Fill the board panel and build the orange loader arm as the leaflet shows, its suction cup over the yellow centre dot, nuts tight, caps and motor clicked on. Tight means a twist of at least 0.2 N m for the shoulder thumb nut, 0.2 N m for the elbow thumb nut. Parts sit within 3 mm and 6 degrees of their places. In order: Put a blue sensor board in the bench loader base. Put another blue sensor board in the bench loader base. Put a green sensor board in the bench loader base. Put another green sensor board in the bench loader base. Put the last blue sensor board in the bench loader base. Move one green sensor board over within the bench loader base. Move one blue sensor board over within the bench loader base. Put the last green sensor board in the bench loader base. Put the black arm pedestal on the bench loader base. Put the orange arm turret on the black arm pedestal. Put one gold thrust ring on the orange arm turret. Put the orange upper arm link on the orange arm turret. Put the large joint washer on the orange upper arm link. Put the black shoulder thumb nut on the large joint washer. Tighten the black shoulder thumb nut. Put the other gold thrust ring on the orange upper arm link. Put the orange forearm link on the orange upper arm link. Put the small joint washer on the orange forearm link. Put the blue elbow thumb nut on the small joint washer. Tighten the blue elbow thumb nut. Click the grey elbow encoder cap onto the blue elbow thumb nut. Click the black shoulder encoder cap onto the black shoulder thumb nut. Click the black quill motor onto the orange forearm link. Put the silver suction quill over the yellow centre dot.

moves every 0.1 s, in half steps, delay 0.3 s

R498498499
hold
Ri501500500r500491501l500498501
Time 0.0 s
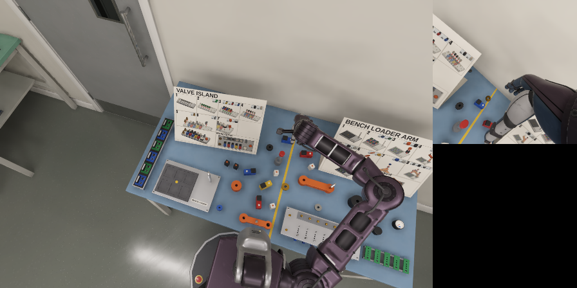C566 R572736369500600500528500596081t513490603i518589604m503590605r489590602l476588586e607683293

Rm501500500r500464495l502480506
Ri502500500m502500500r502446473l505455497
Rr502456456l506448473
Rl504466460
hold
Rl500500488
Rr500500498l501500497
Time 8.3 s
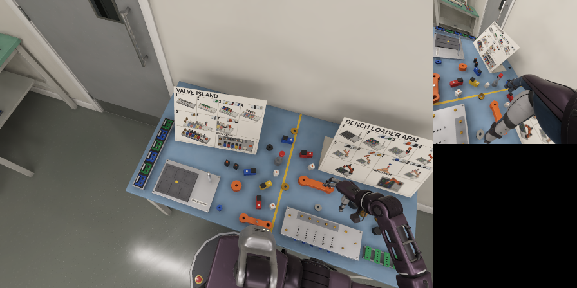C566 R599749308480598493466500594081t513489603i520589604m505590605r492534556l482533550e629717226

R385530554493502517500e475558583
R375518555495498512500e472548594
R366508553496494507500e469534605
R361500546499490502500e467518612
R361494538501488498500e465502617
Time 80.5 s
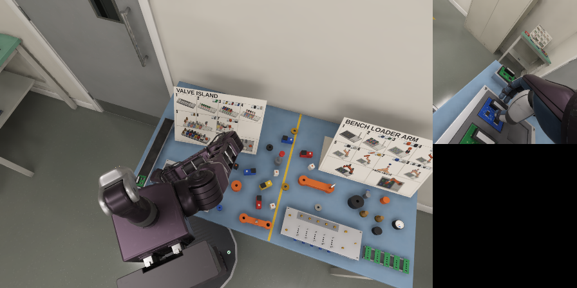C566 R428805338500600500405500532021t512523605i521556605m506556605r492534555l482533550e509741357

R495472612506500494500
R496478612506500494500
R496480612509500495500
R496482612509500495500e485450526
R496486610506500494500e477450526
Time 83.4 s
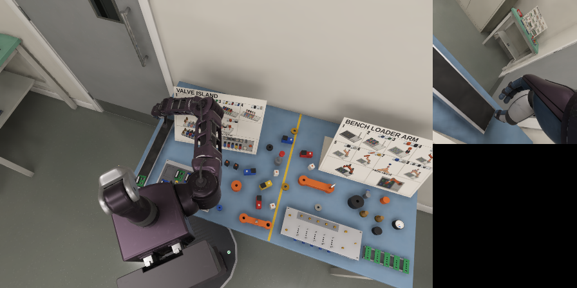C566 R427793418513598517406507533020t512523605i520555605m506556605r492534555l482533550e490711375

R504548499
R501542498
R499528496
R499512498
R499504498
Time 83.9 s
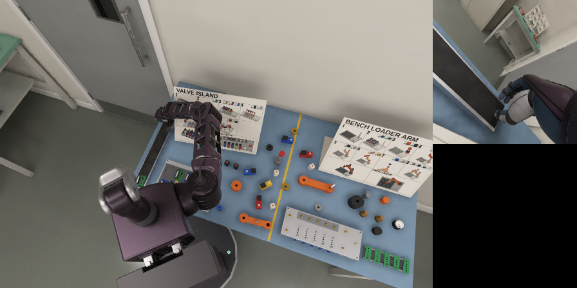C566 R429803418513598517406507533020t512523605i520555605m506556605r492534555l482533550e488717374

hold
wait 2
Rt500506500i500495500m500495500
hold
Rt500506500i500495500m500495500
Rt500506500i500495500m500495500
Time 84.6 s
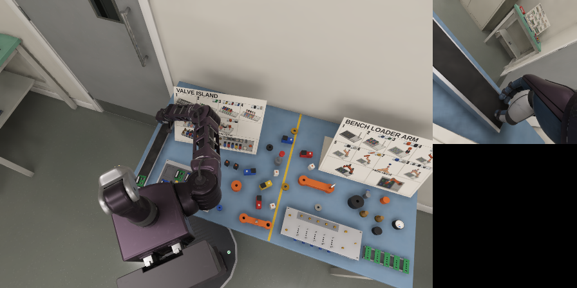C566 R429806418513598517406507533020t512523605i520555605m506556605r492534555l482533550e487720372

Rt500505500i500495500m500495500
Rt500505500i500495500m500495500
Rt500506500i500494500m500495500
Rt500503500i500497500m500499500
Rt501507498i499496499m499497499r500500499l500500499
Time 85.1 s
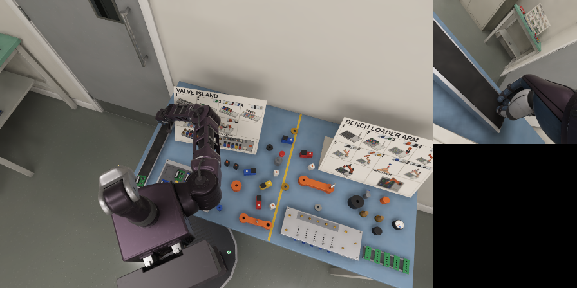C566 R429806418513598517406507533004t512531605i520548606m506548605r492534555l482533550e487720372

Rt501510497i499495498m499495498r500500498l500500498
Rt502514495i498493497m499492497r500500497l501500498
Rt501505498i499497499m500497499l501501498
Rt500503499r500500498l501500498
Rr500501498l500500498
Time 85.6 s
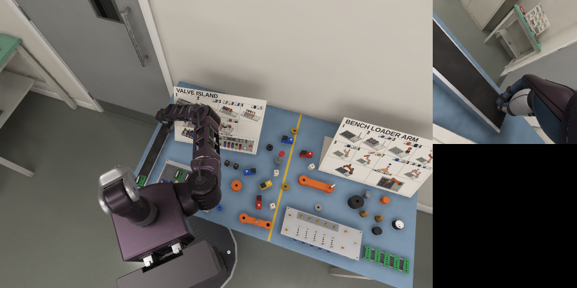C566 R429806418513598517406507533000t512537604i520543606m505544605r492534554l482533549e487720372

Rl500500499
hold
Ri500498499r500500501
Rl500500501
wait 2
Rt501503499m500499500
Rt500498500i500503501m500503500r500500501l500500501
Rt500490500i501509501m500509500r500500502l500499502
Rt500487500i500511500m500512500
Ri499510500r500500502l500500501
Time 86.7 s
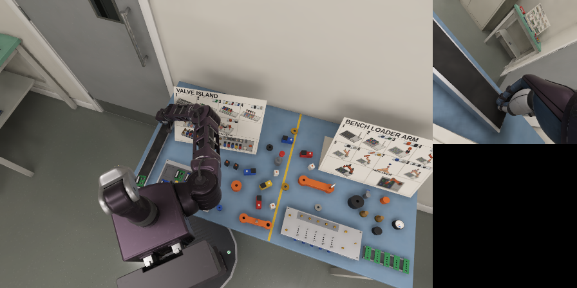C566 R429806418513598517406507533000t513536605i520543605m505544606r492534552l482533547e487720372

Ri499506499l501500501
hold
hold
hold
Rr500499501
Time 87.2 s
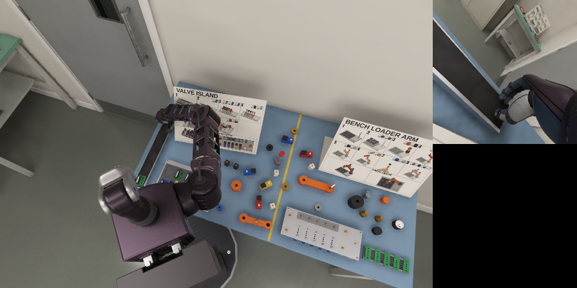C566 R429806418513598517406507533019t513524605i520555605m505556606r492534555l482533550e487720372

R499492496e499488504
R499474498
R499458498
R499448498
R501450496
R499462496
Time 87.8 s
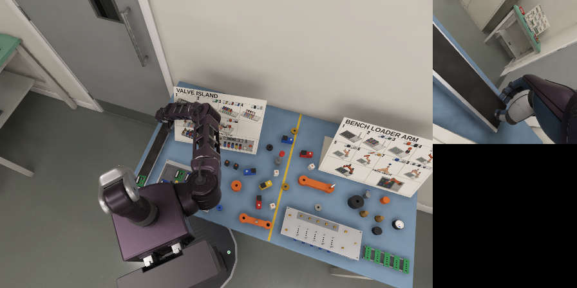C566 R429801418513598518406507533020t513523605i520555605m505556606r492533556l483533550e488716374

R499476496
hold
R499496498
hold
hold
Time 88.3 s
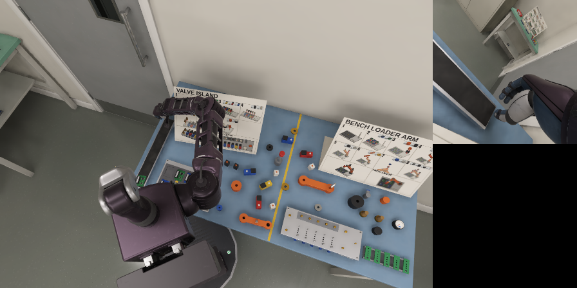C566 R429793418513598518406507533020t513523605i520555605m505556606r492533556l483533550e491710375

hold
R490498495
R483498493
R486500494
hold
hold
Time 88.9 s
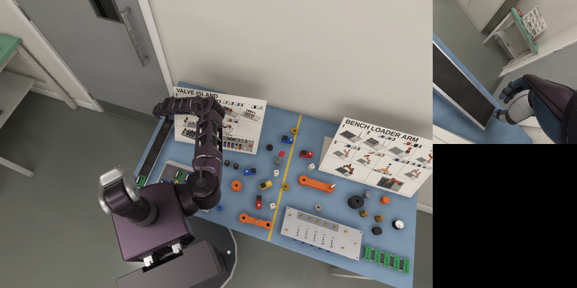C566 R427793418513598517406507533020t513523605i520555605m505556606r492533556l483533550e490710375

hold
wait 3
B501501504
B503503516
B506506532
B510509548
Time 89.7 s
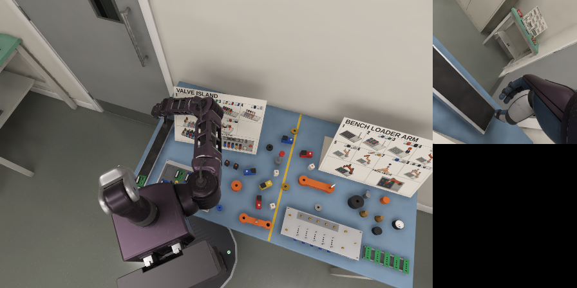C566 R426793418513598517406507533020t513523605i520555605m505556606r492533556l483533550e489711375

B512512559
B513513565
B513514567
B512513563
B510511554
